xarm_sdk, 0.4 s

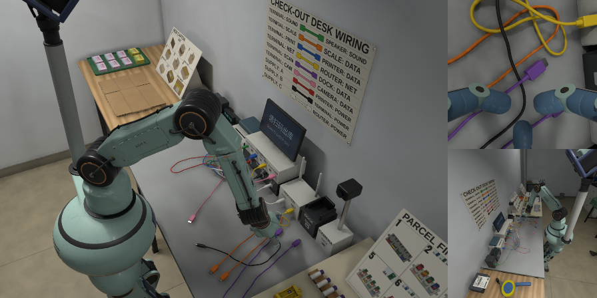R 456 -269 58, 46 18 -87, 72 -65 24, 23, tips 0 -20 133, 17 10 133, -17 10 132. Base. Camera -78 -919 1112, 36 68 -63, 88 -47 0
arm.set_servo_cartesian([455.6, -268.9, 57.6, 164.3, -25.5, 54.5])
arm.set_gripper_position(139)
arm.move_thumb(0.0, -20.0, 132.8)
arm.move_index(17.0, 10.0, 132.5)
arm.move_middle(-16.6, 9.9, 132.4)
base.move(0.0, 0.0, 0.0)

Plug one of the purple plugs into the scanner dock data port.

arm.set_servo_cartesian([460.2, -266.8, 47.1, 164.0, -25.7, 54.5])
arm.set_gripper_position(143)
arm.move_thumb(0.0, -20.0, 133.0)
arm.move_index(17.8, 10.4, 132.8)
arm.move_middle(-17.2, 10.4, 132.7)
